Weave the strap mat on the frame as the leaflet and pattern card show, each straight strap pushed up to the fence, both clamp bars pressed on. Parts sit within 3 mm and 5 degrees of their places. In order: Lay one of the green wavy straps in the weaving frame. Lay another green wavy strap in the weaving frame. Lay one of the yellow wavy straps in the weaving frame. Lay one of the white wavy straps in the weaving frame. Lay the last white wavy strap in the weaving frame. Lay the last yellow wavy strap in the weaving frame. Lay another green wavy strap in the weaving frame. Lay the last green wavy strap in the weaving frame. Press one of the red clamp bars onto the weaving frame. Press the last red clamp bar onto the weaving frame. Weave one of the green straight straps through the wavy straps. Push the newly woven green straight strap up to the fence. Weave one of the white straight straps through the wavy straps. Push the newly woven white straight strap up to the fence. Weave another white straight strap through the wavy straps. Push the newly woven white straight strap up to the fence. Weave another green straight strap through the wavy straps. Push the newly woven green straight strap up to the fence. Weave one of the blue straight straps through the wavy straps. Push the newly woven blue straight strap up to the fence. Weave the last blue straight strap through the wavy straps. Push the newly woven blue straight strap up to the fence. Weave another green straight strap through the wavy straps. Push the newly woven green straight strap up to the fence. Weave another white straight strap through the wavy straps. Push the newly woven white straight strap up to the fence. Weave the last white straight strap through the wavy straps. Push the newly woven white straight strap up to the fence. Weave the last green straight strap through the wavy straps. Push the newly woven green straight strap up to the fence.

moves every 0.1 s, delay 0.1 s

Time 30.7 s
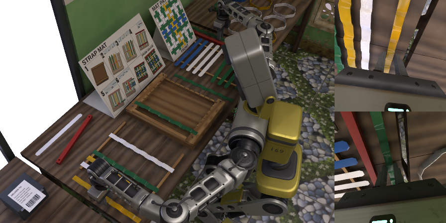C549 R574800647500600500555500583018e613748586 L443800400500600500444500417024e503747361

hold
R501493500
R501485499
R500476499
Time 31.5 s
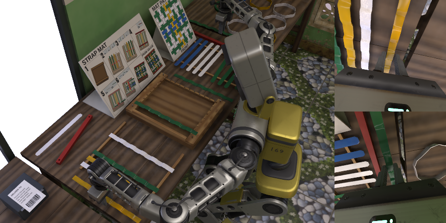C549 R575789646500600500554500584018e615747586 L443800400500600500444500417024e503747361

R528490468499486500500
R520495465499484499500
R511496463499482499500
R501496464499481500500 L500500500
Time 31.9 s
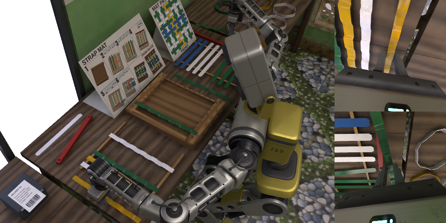C549 R586782632500600501534499594018e629754580 L443800400500600500444500417024e503747361

R493497467499481500500e514501492
R486499470499481500500e509494495 Le499496502
R480500471499481500500e505491498
R479500470499481500500e503490499
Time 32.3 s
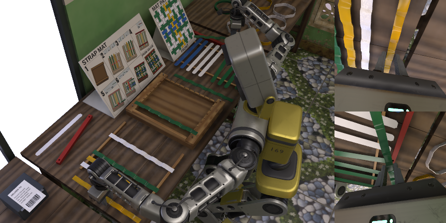C549 R584780618500600501506499600018e636755577 L443800400500600500444500417024e503747361

R479499470499481500500e502489500
R479499470500482500500e500489501
R479500470500482500500e497491503
R479500470499481500500e494495504
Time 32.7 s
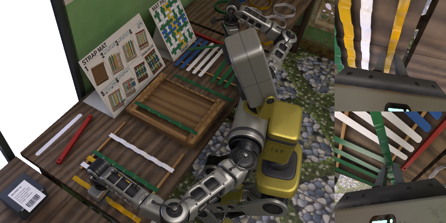C549 R575780605500600501478499598018e637750577 L443800400500600500444500417024e503746361

R479500471499481500500
R478500471499481500500
R478500471499481500500
R478500472500482501500
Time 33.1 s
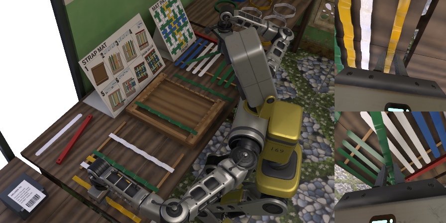C549 R566780592500600500451500587018e632749579 L443800400500600500444500417024e503746361

R479501473500482501500
R480501472499481500500
R481501474499482500500
R488500484500490500500
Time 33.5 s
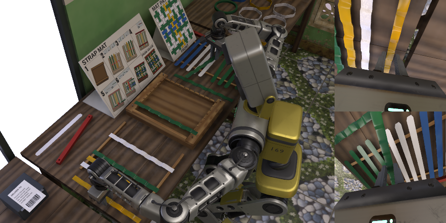C549 R557780579500600500429500570018e625748582 L443800400500600500444500417024e503746361

R496500495500497500500
hold
hold
R491500488500492500500
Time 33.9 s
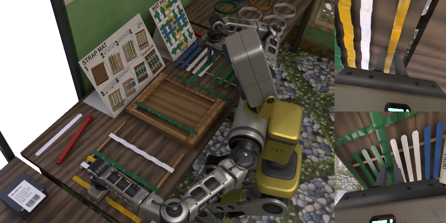C549 R553780575500600500423500563018e622747584 L443800400500600500444500417024e503746361

R482501476500484500500
R478499472500481500500
R478497472500482500500
R478498473500482500500
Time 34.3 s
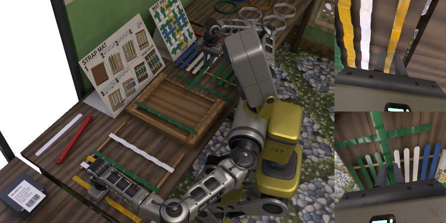C549 R547780567500600500412500548018e613747586 L443800400500600500444500417024e503746361

R478501474499481500500
R477502474499481501500
R477501473500482501500
R477500473500482500500
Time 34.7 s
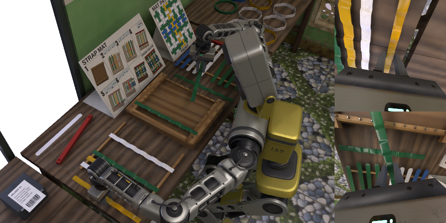C549 R538780555500600500402500521018e599746588 L443800400500600500444500417024e503746361

R478500474500481500500
R477501475500481500500
R475502476500482500500
R475502476500482500500
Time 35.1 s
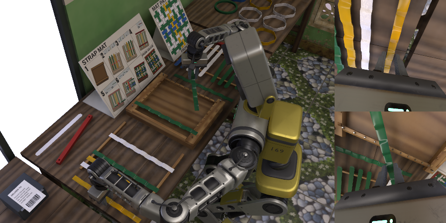C549 R528780544500600500400500493018e582746586 L443800400500600500444500417024e503746361

R477501476499481500500e469497490
R476500476499481501500e470494488
R475500476500481501500e471488486
R476499475500482501500e472489485
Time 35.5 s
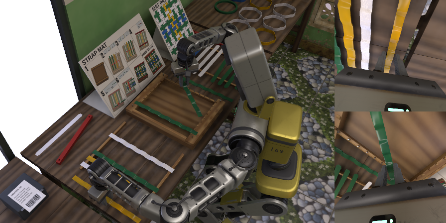C549 R517781533500600500406500465018e567745581 L443800400500600500444500417024e503746361

R478499475500482500500
R479499476500481500500
R478499476500481500500
R478500476500482501500
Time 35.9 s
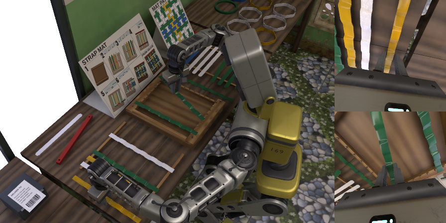C549 R508781523501600500418501443018e555742574 L443800400500600500444500417024e503747361

R478502477500482501500
R480506480500484500500
R484510483500487500500
R492514490499493500500
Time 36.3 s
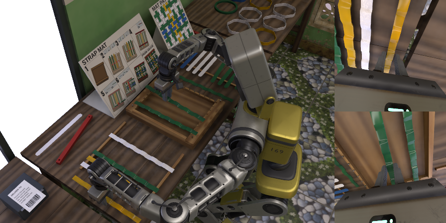C549 R498782512500600500438501421018e544742565 L443800400500600500444500417024e503747361

R498516497
R500511500500500501500
hold
hold
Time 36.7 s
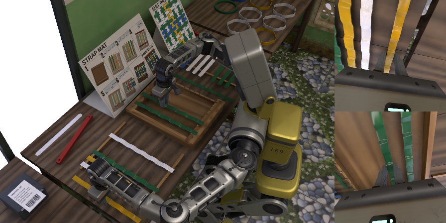C549 R496787510500600500444500417018e542745564 L443800400500600500444500417024e503747361

hold
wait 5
R501501500
R501502499500499500500
R501503499
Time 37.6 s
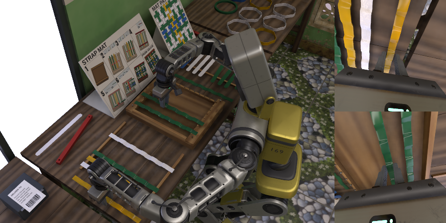C549 R496788510500600500444500417018e542745564 L443800400500600500444500417024e503747361

R501502500
hold
hold
hold
R500502500
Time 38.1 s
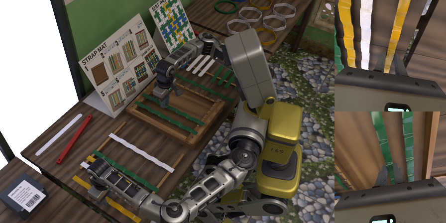C549 R496788509500600500444500417018e543745564 L443800400500600500444500417024e503747361

R499503500
R500503500
R500503500
R500502500500500500500
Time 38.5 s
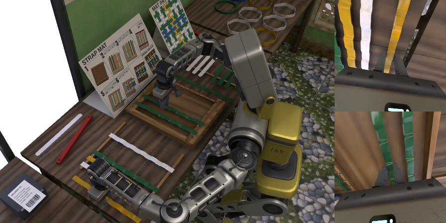C549 R496789509500600500444500417019e542746564 L443800400500600500444500417024e503747361

hold
hold
R501501500
hold
hold
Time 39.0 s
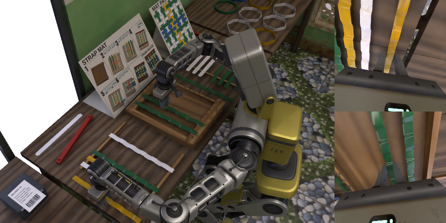C549 R496790509500600500444500417018e543746564 L443800400500600500444500417024e503747361

hold
R500501500500501499514 L500500500500500499489
R500501500500501499506
hold
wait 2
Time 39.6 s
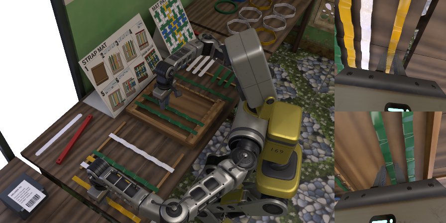C549 R496790509501600500443500418024e542746564 L443800400500600500444500417018e503747361

L500500500
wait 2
R500491500 L500492500
R501483500 L500483500
R506478506 L499474501e499489502
R512479514e514482512 L500469503e499486503
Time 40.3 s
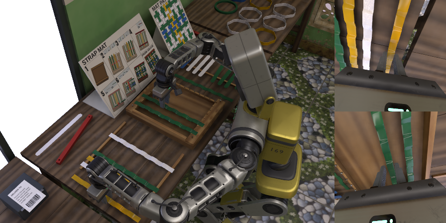C549 R496786509500600500443500418024e542745564 L443797400500600500444500417019e503746361

R520487525e526484522 L505466511
R528497534e535495528 L512469521
R532500537e539502529 L519481530
R533500536 L524495536
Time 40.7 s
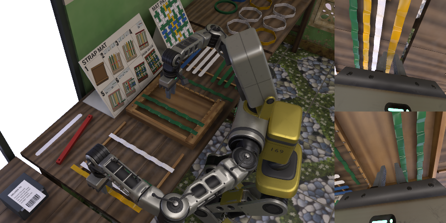C549 R505781519500600500443500418024e552739572 L445783405500600500444500417019e502741363

R533500535500499500500 L526502537500500500500
R532501535 L526503538
R531500536 L526501539
R530499536 L525500539
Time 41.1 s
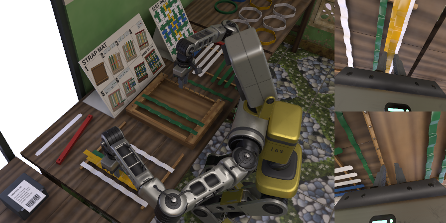C549 R519781535500600500444499417024e571742583 L456782421500600499444499417019e500740366

R531499535 L525499539e491494517
R531500534 L526500539e491493518
R532501534 L526501538e490494521
R532501535 L524502538
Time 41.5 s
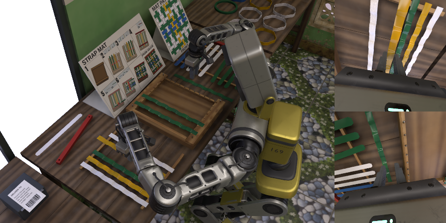C549 R532781550500600499444499417024e592745587 L467782438500600499444500417019e496738373

R532502536 L524502538
R532503535 L524501538
R532502534 L524501539
R531500534 L523501540
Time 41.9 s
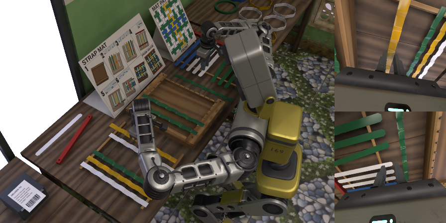C549 R546781566500600499444499417024e613747586 L478783455500600499444500417019e491736385

R528500531 L523500540e494493536
R524501527 L524499540e496492537
R518501521 L524499539e498494538
R513501515 L524499539e500496538
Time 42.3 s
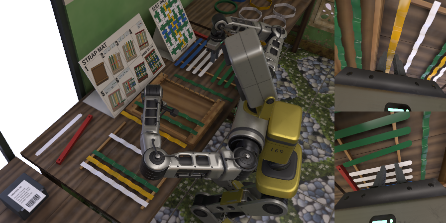C549 R558782579500600499444499417024e627749581 L488783472500600499444500417019e488734401

R507501508 L526500537e502496538
L527500537
L526500538
L525499539
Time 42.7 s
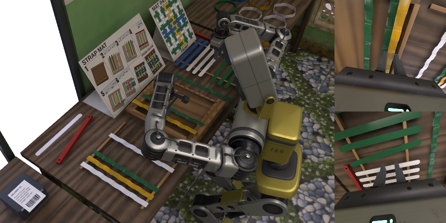C549 R562782584500600500444500417024e631749580 L499783489500600499444500417019e489732418

L524499538
L522500537
L520503533
L518506527e513499526
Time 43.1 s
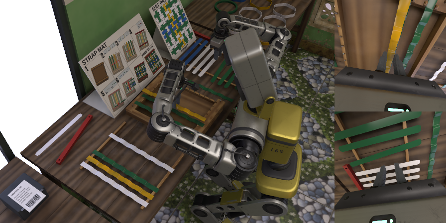C549 R562782583500600500444500417024e631749580 L509783506500600499444500417019e494732436

L510512515
L503515506
L500511501
hold
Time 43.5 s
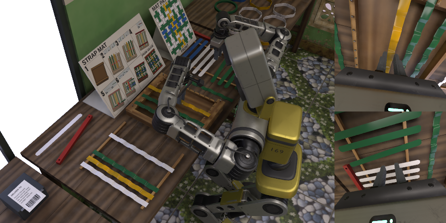C549 R562782583500600500444500417024e631749580 L514786513500600499444500417019e497733443

hold
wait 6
L500501500
hold
L500501499
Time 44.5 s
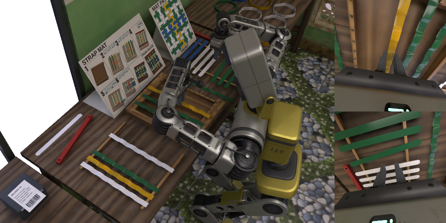C549 R562782583500600500444500417024e631749580 L514788513500600500444500417019e497734443

L500501499
hold
hold
hold
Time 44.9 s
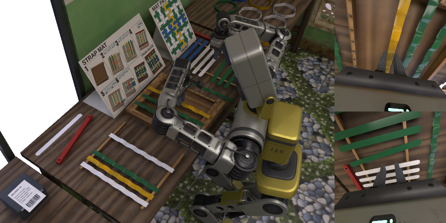C549 R562782583500600500444500417024e631749580 L514789513500600500444500417019e497734443

L501501500
hold
L500502500
L500502500
hold
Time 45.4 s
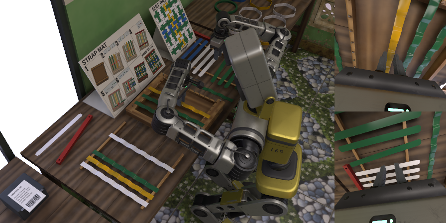C549 R562782583500600500444500417024e631749580 L514789513500600500444500417019e497734443

L500500500500499501500
L500500500
hold
hold
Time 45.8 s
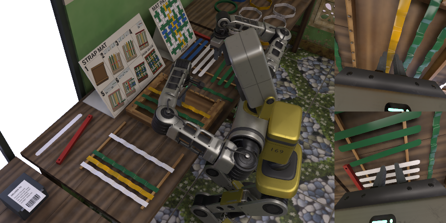C549 R562782583500600500444500417024e631749580 L514789513500600500444500417019e497734443

hold
L500500500
hold
hold
hold
L500501500
L500502500
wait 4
L500501500
L500501501
hold
hold
L500501500500500500514
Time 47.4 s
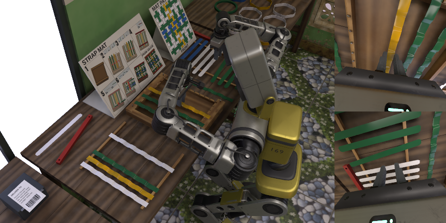C549 R562782583500600500444500417024e631749580 L514790513499600500444499417019e497734444

L500501500500500500506
hold
hold
hold
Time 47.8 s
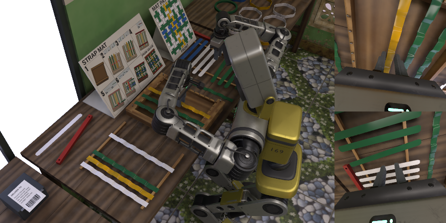C549 R562782583500600500444500417024e631749580 L514790513499600500444499417025e497734444

hold
L500492500
L499483499
L494478491
L488480482
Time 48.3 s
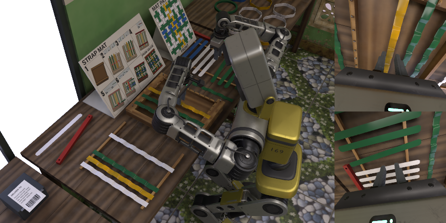C549 R562782583500600500444500417024e631749580 L514785513499600500444499417025e497733443

L480488471
L475496462e485498460
L472501459e485500456
L473502460e488503457
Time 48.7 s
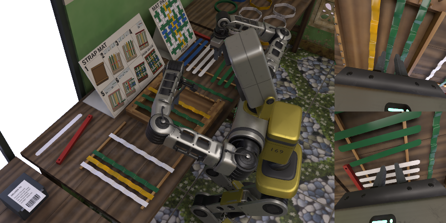C549 R562782583500600500444500417024e631750580 L505781499499600500444500417025e492730431

L475503459e491504457
L476503457e494505456
L475502458e497505457
L474502459e500505459
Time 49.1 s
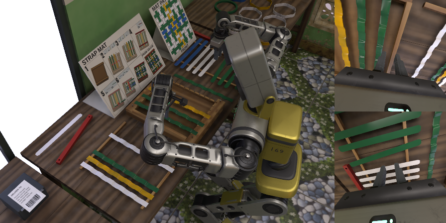C549 R562782583500600500444500417024e631749580 L494782481499600500444500417025e488732411

L474502460
L474502461
L474502462
L474504463
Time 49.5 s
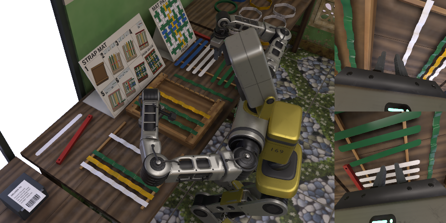C549 R562782583500600500444500417024e631749580 L484783466499600500444500417025e489735394

L479513471
L486522481
L493524490
L498521496e501505496
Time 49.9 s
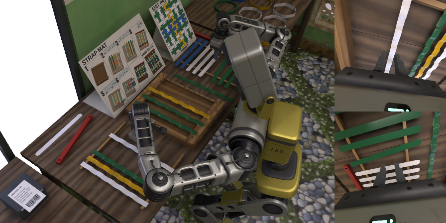C549 R562782583500600500444500417024e631749580 L475790452500600500444500417025e492739383

L500512499
hold
L500500500
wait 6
L499503499
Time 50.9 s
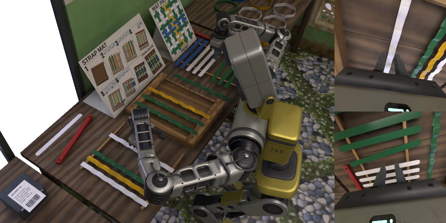C549 R562782583500600500444500417024e631750580 L475794452499600500444499417025e492741382

L497506498
L497508497
L498508497
L499506498500501500500
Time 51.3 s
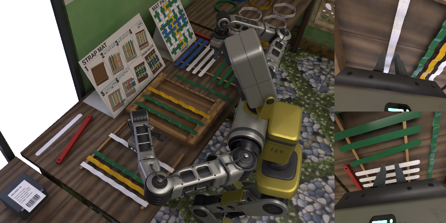C549 R562782583500600500444500417024e631750580 L474797451499600500444499417025e492742381

L500504500
hold
hold
hold
L500500500500500500489
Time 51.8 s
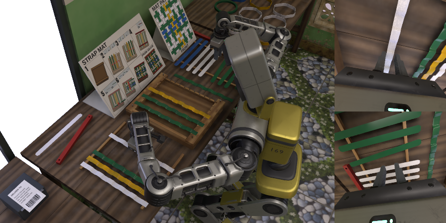C549 R562782583500600500444500417024e631750580 L474798451500600500444499417025e492743381

hold
hold
hold
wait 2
L500492499
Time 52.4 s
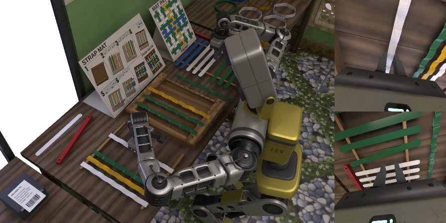C549 R562782583500600500444500417024e631750580 L474798451500600500444499417018e492743381

L500484499
L500475500
L501471502
L507471511
